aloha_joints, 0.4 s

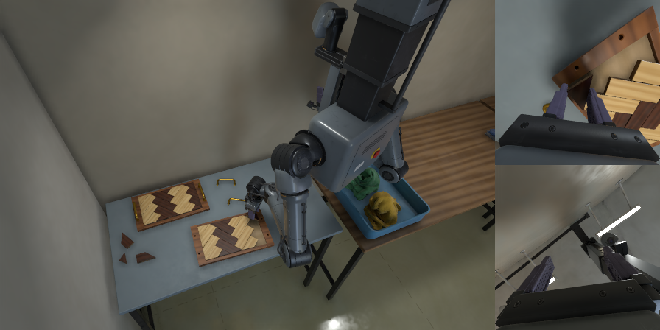R joints -35 7 0 138 -2 66 -1, 267 -229 557, 17 13 98, -8 99 -12, 94. L joints -31 15 -24 123 47 -89 2, 214 210 51, 0 0 -100, -35 94 0, 38. Torso joints 512. Camera -336 798 1305, 48 -46 -75, -66 -75 4
[-0.549, 0.257, -0.427, 2.154, 0.812, -1.545, 0.043, 0.40, -0.603, 0.129, 0.008, 2.415, -0.036, 1.156, -0.020, 1.00, 0.512]

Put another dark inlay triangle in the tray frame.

[-0.549, 0.234, -0.410, 2.138, 0.807, -1.534, 0.023, 0.35, -0.603, 0.129, 0.008, 2.415, -0.036, 1.156, -0.020, 1.00, 0.513]
